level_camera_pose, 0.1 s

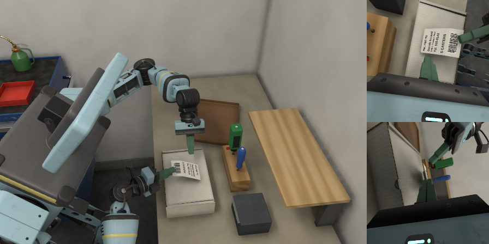R -61 904 718, 81 16 57, 17 -98 2, 0. L 13 892 807, 5 87 -50, -100 0 -10, 0. Base. Camera 1788, -1 68 74, 100 2 0
R485726429581516557517402502000 L503723452505587450400500490000 B500500500

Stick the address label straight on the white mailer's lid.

R484730429581516557517402503000 L506725446505587450401500490000
